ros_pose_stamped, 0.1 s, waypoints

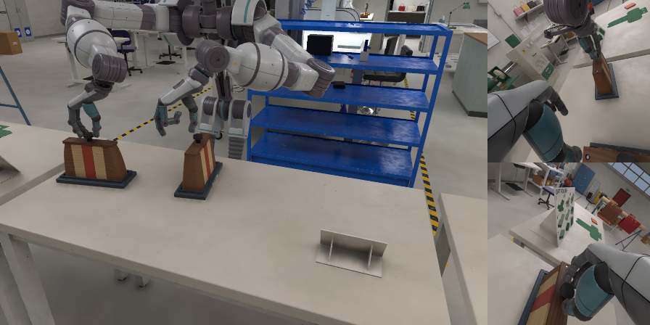R 766 -146 184, 0 0 -100, 1 -100 0, 28, tips 15 33 153, 34 82 154, 9 81 154. L 745 196 234, 0 0 -100, -66 76 0, 46, tips 21 -13 152, 22 -103 153, 9 -54 92. Base. Camera 1639 748 627, -84 -31 -44, -35 94 1
right_pose: {position: {x: 0.7665, y: -0.1459, z: 0.1840}, orientation: {x: 1.000, y: 0.003, z: 0.001, w: 0.001}}
right_gripper: {position: 0.0282}
right_thumb: {thumb_x: 0.0147, thumb_y: 0.0327, thumb_z: 0.1527}
right_index: {index_x: 0.0343, index_y: 0.0817, index_z: 0.1540}
right_middle: {middle_x: 0.0092, middle_y: 0.0808, middle_z: 0.1540}
left_pose: {position: {x: 0.7450, y: 0.1963, z: 0.2338}, orientation: {x: -0.350, y: 0.937, z: -0.002, w: 0.000}}
left_gripper: {position: 0.0457}
left_thumb: {thumb_x: 0.0211, thumb_y: -0.0126, thumb_z: 0.1519}
left_index: {index_x: 0.0215, index_y: -0.1030, index_z: 0.1533}
left_middle: {middle_x: 0.0088, middle_y: -0.0543, middle_z: 0.0923}
base: {forward: 0.0000, left: 0.0000, turn_left: 0.000}

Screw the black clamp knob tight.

right_pose: {position: {x: 0.7619, y: -0.1531, z: 0.2211}, orientation: {x: 1.000, y: 0.003, z: -0.001, w: 0.002}}
right_gripper: {position: 0.0445}
right_thumb: {thumb_x: 0.0189, thumb_y: 0.0237, thumb_z: 0.1526}
right_index: {index_x: 0.0340, index_y: 0.0926, index_z: 0.1541}
right_middle: {middle_x: 0.0092, middle_y: 0.0911, middle_z: 0.1540}
left_pose: {position: {x: 0.7445, y: 0.1956, z: 0.2342}, orientation: {x: -0.351, y: 0.936, z: 0.000, w: -0.002}}
left_gripper: {position: 0.0456}
left_thumb: {thumb_x: 0.0212, thumb_y: -0.0125, thumb_z: 0.1519}
left_middle: {middle_x: 0.0089, middle_y: -0.0541, middle_z: 0.0921}
base: {forward: 0.0001, left: -0.0003, turn_left: 0.000}
